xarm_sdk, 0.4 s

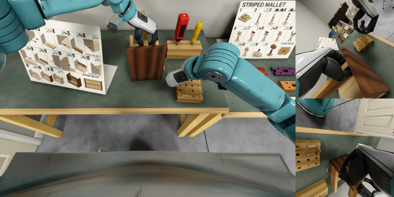R 453 -110 966, 79 -13 -60, -24 83 -50, 0, tips 18 35 107, 19 50 107, 7 44 67. L 575 6 992, 9 1 -100, -7 100 0, 11, tips 16 -32 124, 23 -58 125, 5 -58 125. Base. Head 0 62. Camera 124 0 1367, 47 0 -88, 0 -100 0
right.set_servo_cartesian([452.6, -110.0, 965.8, -139.9, 38.4, -135.9])
right.set_gripper_position(0)
right.move_thumb(18.0, 35.3, 106.6)
right.move_index(19.4, 50.3, 107.3)
right.move_middle(6.6, 43.7, 67.5)
left.set_servo_cartesian([574.7, 5.7, 991.7, 180.0, 5.1, -175.9])
left.set_gripper_position(98)
left.move_thumb(16.3, -31.6, 123.8)
left.move_index(22.6, -57.6, 125.1)
left.move_middle(4.8, -57.8, 124.7)
base.move(0.0, 0.0, 0.0)
head.move(0.0, 62.1)

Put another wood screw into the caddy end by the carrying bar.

right.set_servo_cartesian([457.7, -80.2, 974.4, -126.7, 40.6, -120.2])
right.move_thumb(18.2, 37.1, 105.9)
right.move_index(19.8, 48.4, 106.3)
right.move_middle(6.6, 43.8, 67.7)
left.set_servo_cartesian([574.8, 5.7, 990.8, 179.8, 5.0, -175.9])
left.set_gripper_position(0)
left.move_thumb(21.9, -75.7, 98.8)
left.move_index(18.8, -31.6, 111.9)
left.move_middle(5.0, -38.0, 112.9)
